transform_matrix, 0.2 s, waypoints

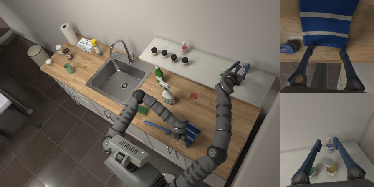R 861 -187 1437, 96 7 -28, 7 -100 0, 44. L 411 -32 930, 0 1 -100, -7 -100 -1, 98. Camera 1 -478 2527, 28 51 -81, 65 -73 -23
right matrix: 0.284 0.070 0.956 0.861 0.019 -0.998 0.067 -0.187 0.959 -0.001 -0.284 1.437; gripper: 0.044
left matrix: 0.998 -0.067 0.001 0.411 -0.067 -0.998 0.012 -0.032 0.000 -0.012 -1.000 0.930; gripper: 0.098

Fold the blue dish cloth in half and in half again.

right matrix: 0.285 0.069 0.956 0.860 0.019 -0.998 0.066 -0.186 0.958 -0.001 -0.286 1.437
left matrix: 0.997 -0.071 0.001 0.411 -0.071 -0.997 0.005 -0.025 0.000 -0.005 -1.000 0.964; gripper: 0.088
